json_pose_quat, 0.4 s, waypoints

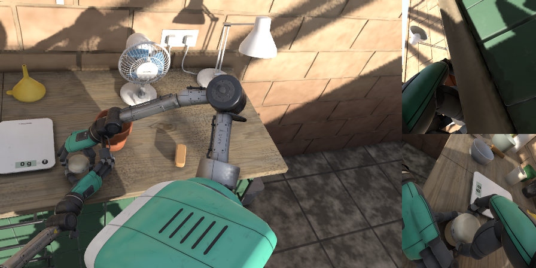R 488 -254 51, 0 0 -100, 85 53 0, 55, tips 15 12 124, 24 82 125, 6 82 125, -10 43 56, -22 42 51. L 476 -264 21, 79 -58 -20, 58 81 -10, 95, tips 13 6 124, 21 -66 126, 4 -142 112, -16 -136 106, -36 -119 90. Camera 19 245 974, 16 -67 -72, -87 -44 22
{"right": {"position": [0.488, -0.254, 0.051], "rotation": [0.000, -0.486, -0.874, -0.002], "gripper": 0.055, "thumb": [0.015, 0.012, 0.124], "index": [0.024, 0.082, 0.125], "middle": [0.006, 0.082, 0.125], "ring": [-0.010, 0.043, 0.056], "little": [-0.022, 0.042, 0.051]}, "left": {"position": [0.476, -0.264, 0.021], "rotation": [0.589, 0.207, 0.747, -0.228], "gripper": 0.095, "thumb": [0.013, 0.006, 0.124], "index": [0.021, -0.066, 0.126], "middle": [0.004, -0.142, 0.112], "ring": [-0.016, -0.136, 0.106], "little": [-0.036, -0.119, 0.090]}}

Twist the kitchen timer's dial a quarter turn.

{"right": {"position": [0.488, -0.253, 0.051], "rotation": [0.001, -0.573, -0.819, -0.002], "gripper": 0.039, "thumb": [0.016, 0.035, 0.120], "index": [0.023, 0.071, 0.124], "middle": [0.006, 0.070, 0.123], "little": [-0.021, 0.042, 0.051]}, "left": {"position": [0.475, -0.264, 0.021], "gripper": 0.080, "thumb": [0.013, -0.003, 0.126], "index": [0.021, -0.063, 0.125], "ring": [-0.016, -0.136, 0.107]}}
